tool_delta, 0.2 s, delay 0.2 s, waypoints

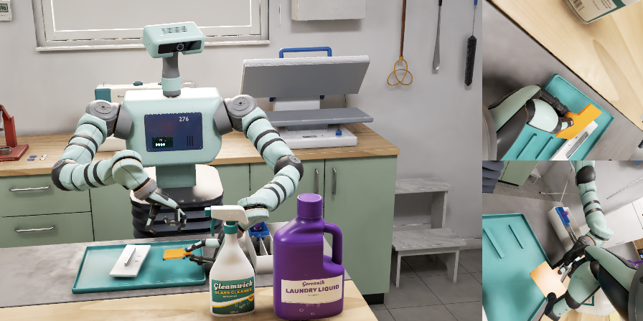R -206 625 1444, 1 98 -20, 96 5 26, 37, tips 12 5 95, 13 73 96, 5 36 62. L -146 680 1426, -100 5 -8, -6 -99 15, 0, tips 12 -32 104, 17 -43 106, 3 -45 105. Base. Camera 750, -1 29 96, 100 2 0

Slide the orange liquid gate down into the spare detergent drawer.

R504498498507465477500t500501500m500500500 L492527449526470523500t501489496i500508497m500502499 B501500500
